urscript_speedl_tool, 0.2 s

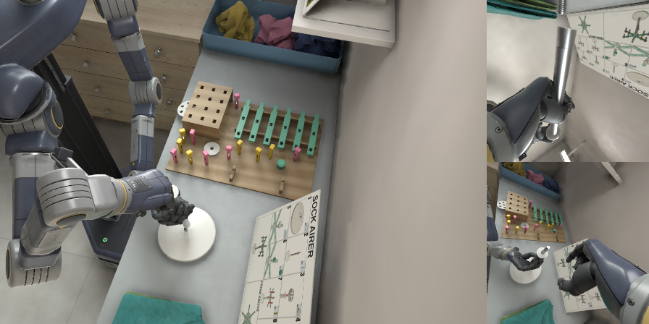R -160 691 311, 0 100 0, 76 0 65, 24, tips 15 20 124, 15 74 125, 6 43 74, -10 40 66, -21 39 60. L -115 900 398, 72 -69 -10, -6 -21 98, 0, tips 13 -50 119, 21 -46 123, 4 -52 124, -13 -54 121, -28 -57 109. Base. Camera 1893, 3 86 51, 100 -3 0

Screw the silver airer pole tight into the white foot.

speedl(in_tool([0.000, 0.000, 0.000, 0.00, 0.00, 0.00]), a=5) # right
rq_move(191) # right
set_thumb([0.000, 0.000, 0.000]) # right
set_index([0.000, 0.000, 0.000]) # right
set_middle([0.000, 0.000, 0.000]) # right
set_ring([0.000, 0.000, 0.000]) # right
set_little([0.000, 0.000, 0.000]) # right
speedl(in_tool([0.016, -0.002, -0.006, -0.06, 0.08, -0.09]), a=5) # left
rq_move(255) # left
set_thumb([-0.002, -0.005, -0.003]) # left
set_index([0.000, 0.000, 0.000]) # left
set_middle([0.000, 0.000, 0.000]) # left
set_ring([0.000, 0.000, 0.000]) # left
set_little([0.000, 0.000, 0.000]) # left
set_base([0.000, 0.000, 0.00])
